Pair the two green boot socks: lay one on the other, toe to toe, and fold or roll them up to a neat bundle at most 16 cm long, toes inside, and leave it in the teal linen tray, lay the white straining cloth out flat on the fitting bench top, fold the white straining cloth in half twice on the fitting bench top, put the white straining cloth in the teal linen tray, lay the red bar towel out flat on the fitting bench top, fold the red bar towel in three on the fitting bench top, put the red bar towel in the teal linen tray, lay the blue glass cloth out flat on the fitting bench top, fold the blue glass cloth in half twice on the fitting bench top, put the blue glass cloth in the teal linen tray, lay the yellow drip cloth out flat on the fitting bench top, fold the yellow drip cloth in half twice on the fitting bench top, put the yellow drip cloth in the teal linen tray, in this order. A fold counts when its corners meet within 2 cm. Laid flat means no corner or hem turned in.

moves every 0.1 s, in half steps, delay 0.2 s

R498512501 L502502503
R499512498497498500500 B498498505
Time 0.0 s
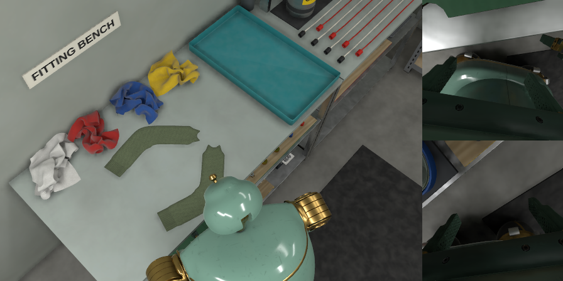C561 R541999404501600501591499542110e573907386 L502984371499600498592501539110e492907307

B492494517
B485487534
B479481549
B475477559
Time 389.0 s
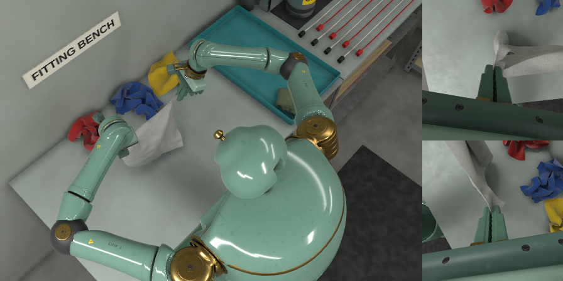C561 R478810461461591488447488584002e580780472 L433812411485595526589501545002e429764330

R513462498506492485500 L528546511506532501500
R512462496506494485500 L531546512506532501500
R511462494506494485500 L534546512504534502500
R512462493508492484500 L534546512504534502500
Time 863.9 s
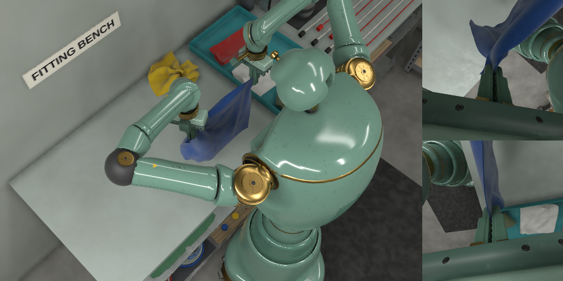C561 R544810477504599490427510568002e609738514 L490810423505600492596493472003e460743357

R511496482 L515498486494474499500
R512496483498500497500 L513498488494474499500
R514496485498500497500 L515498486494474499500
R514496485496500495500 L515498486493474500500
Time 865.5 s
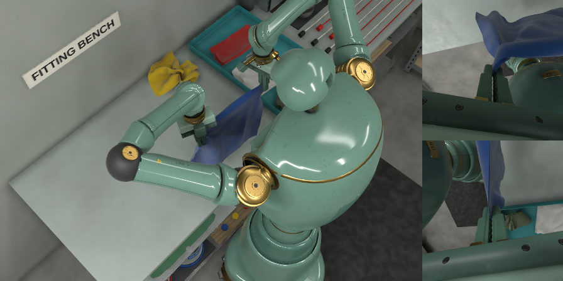C561 R552808469512598483428520567002e610737514 L498808416514598483594493534004e463735356

hold
hold
hold
hold
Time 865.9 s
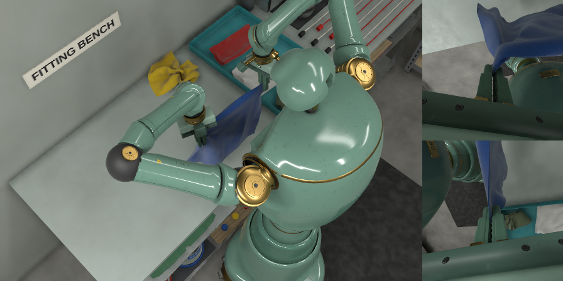C561 R552808469512598483428520567002e610737514 L499808416514598484594492534004e463735356

hold
hold
hold
hold
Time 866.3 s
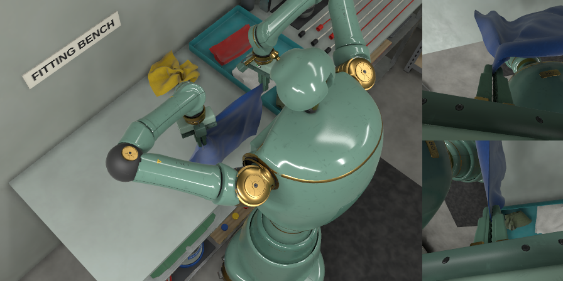C561 R552808469512598483428520567002e610737514 L498808416514598484594492534004e463735356

hold
hold
hold
hold
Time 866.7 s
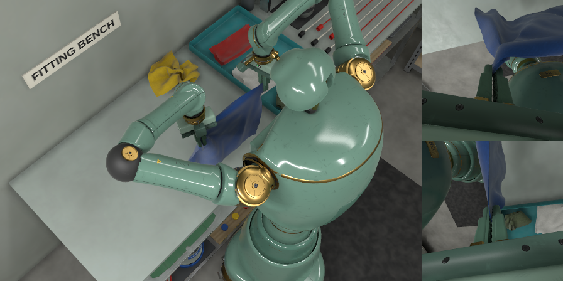C561 R552808469512598483428520567002e610737514 L498808416514598484594492534004e463735356

hold
L500502497
R500502493 L502502499
R497502492 L503504500
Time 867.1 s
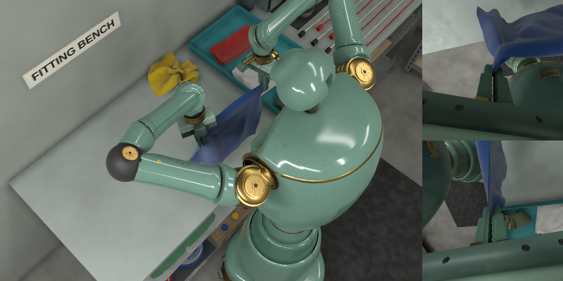C561 R552808469512598483428520567002e610737514 L498808416514598484594492534004e463735356

R494502492 L504504499
R493502490 L504504499
hold
R498500494
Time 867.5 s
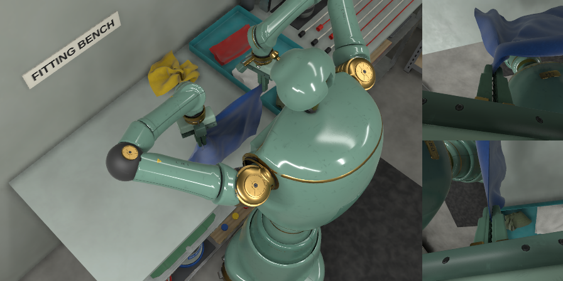C561 R551808469512598483428520567002e609737514 L499809416514598483594493534004e463735356

L506500498500500500507
hold
hold
hold
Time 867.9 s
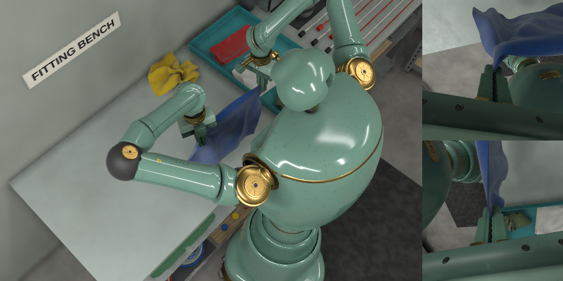C561 R550809468512598483428520567002e608737514 L499809416514598483594493534003e463735357

hold
hold
hold
hold
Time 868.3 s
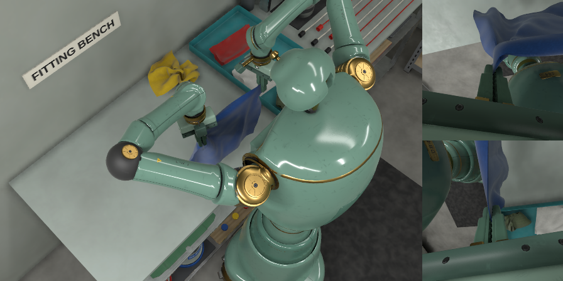C561 R550809468512598483428520567002e608737514 L499809416514598483594493534003e463735357

hold
hold
hold
B495500500
B483500500
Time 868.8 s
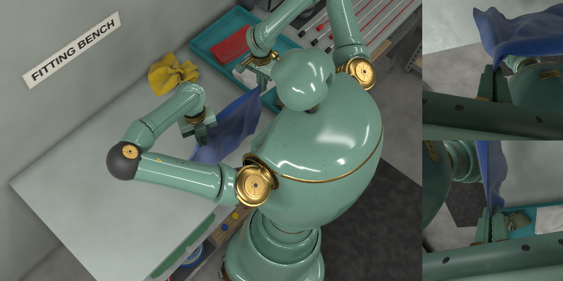C561 R550809468512598483428520567002e608737514 L499809416514598483594493534003e463735357

L506500498 B467500502
B449502503
B435504506
B425503503
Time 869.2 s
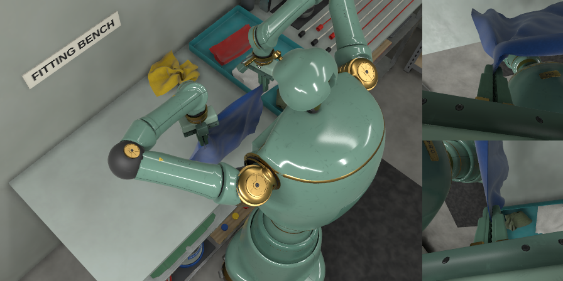C561 R552808469512598483429520568002e610737514 L500809417514598483594493533003e464735359

R494500489500502500500
R503502500
R509504506500500500500 L508502504 B499499497
hold
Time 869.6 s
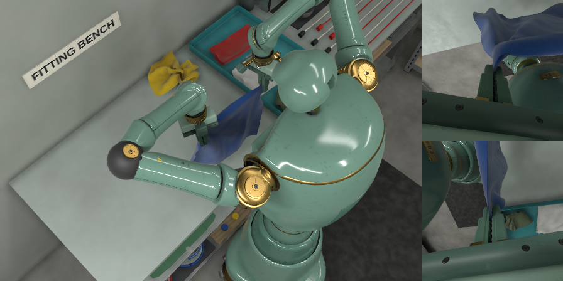C561 R551808468512598483429520568002e609737514 L499809416514598483594492533003e464735359

L486504505499500498500
hold
hold
R568496434502484499500 L568496434497514502500
